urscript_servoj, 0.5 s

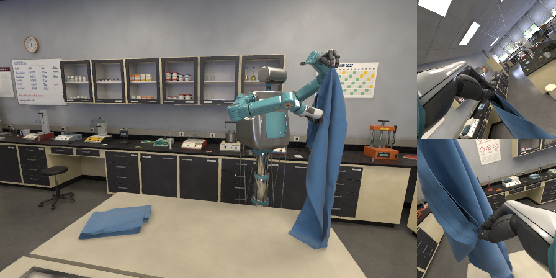R joints 68 50 -57 88 116 -58 21, 494 -145 692, -34 73 -59, 92 40 -2, 0, tips 15 37 125, 21 50 125, 4 49 125. L joints 122 13 -80 87 57 -63 63, 515 -72 976, 58 -27 -77, -70 32 -64, 0, tips 16 -40 126, 23 -50 126, 6 -52 126. Torso joints 698. Base. Camera 1112 -1147 778, -85 49 -18, 49 87 1
servoj([1.1903, 0.8766, -1.0005, 1.5353, 2.0264, -1.0108, 0.3656]) # right
rq_move(255) # right
set_thumb([0.015, 0.037, 0.125]) # right
set_index([0.021, 0.050, 0.125]) # right
set_middle([0.004, 0.049, 0.125]) # right
servoj([2.1311, 0.2347, -1.3955, 1.5172, 0.9907, -1.1065, 1.1039]) # left
rq_move(255) # left
set_thumb([0.016, -0.040, 0.126]) # left
set_index([0.023, -0.050, 0.126]) # left
set_middle([0.006, -0.052, 0.126]) # left
set_torso([0.698])
set_base([0.000, 0.000, 0.0000])

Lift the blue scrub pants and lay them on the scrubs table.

servoj([1.2019, 0.9485, -0.9720, 1.5959, 1.9909, -0.9982, 0.3415]) # right
set_thumb([0.019, 0.069, 0.111]) # right
set_index([0.019, 0.028, 0.116]) # right
set_middle([0.005, 0.039, 0.120]) # right
servoj([2.1435, 0.2388, -1.3978, 1.5360, 0.9730, -1.1548, 1.1523]) # left
rq_move(254) # left
set_thumb([0.019, -0.074, 0.110]) # left
set_index([0.018, -0.030, 0.116]) # left
set_middle([0.005, -0.041, 0.120]) # left
